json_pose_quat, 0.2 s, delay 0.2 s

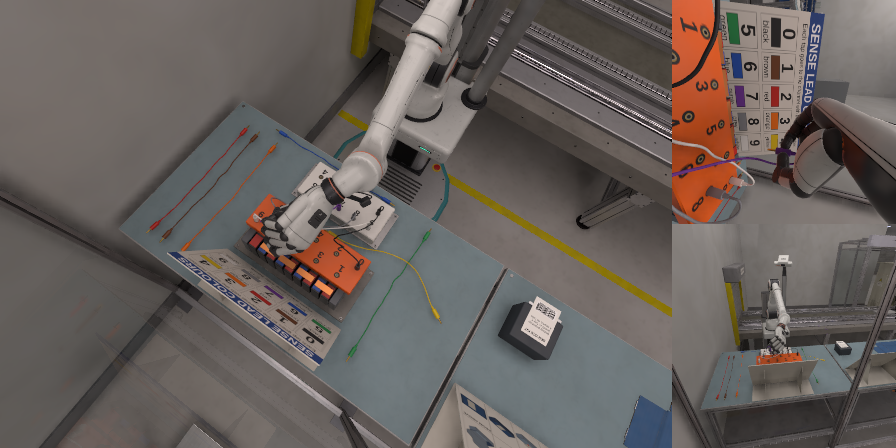R 748 -103 234, 28 -76 -59, 95 31 5, 0, tips 24 50 155, 26 77 157, 10 63 89, -14 61 80, -31 59 72. Base. Camera 942 165 1113, -32 -14 -94, -54 84 5
{"arm": {"position": [0.748, -0.103, 0.234], "rotation": [0.378, 0.532, 0.716, -0.247], "gripper": 0.000, "thumb": [0.024, 0.050, 0.155], "index": [0.026, 0.077, 0.157], "middle": [0.010, 0.063, 0.089], "ring": [-0.014, 0.061, 0.080], "little": [-0.031, 0.059, 0.072]}, "base": [0.000, 0.000, 0.000]}

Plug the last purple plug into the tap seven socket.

{"arm": {"position": [0.763, -0.096, 0.209], "rotation": [0.379, 0.532, 0.716, -0.247], "thumb": [0.027, 0.068, 0.146], "index": [0.030, 0.059, 0.147], "little": [-0.030, 0.059, 0.072]}}
